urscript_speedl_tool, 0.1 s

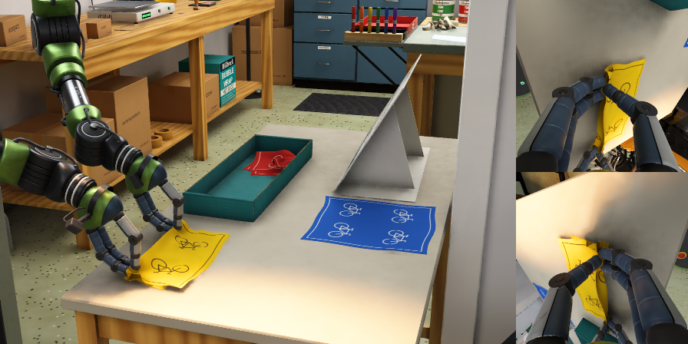R -242 594 1182, 46 87 -16, -82 49 29, 0, tips 0 -8 146, 12 5 147, -12 4 147. L -184 594 1355, 46 87 -16, 83 -49 -29, 0, tips 0 9 145, 12 -3 146, -12 -3 147. Base. Camera 621, 0 34 94, 100 1 0

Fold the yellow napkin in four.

speedl(in_tool([0.000, 0.000, 0.000, 0.00, 0.00, 0.00]), a=5) # right
rq_move(255) # right
set_thumb([0.000, 0.000, 0.000]) # right
set_index([0.000, 0.000, 0.000]) # right
set_middle([0.000, 0.000, 0.000]) # right
speedl(in_tool([0.000, 0.000, 0.000, 0.00, 0.00, 0.00]), a=5) # left
rq_move(254) # left
set_thumb([0.000, 0.000, 0.000]) # left
set_index([0.000, 0.000, 0.000]) # left
set_middle([0.000, 0.000, 0.000]) # left
set_base([0.000, 0.000, 0.00])
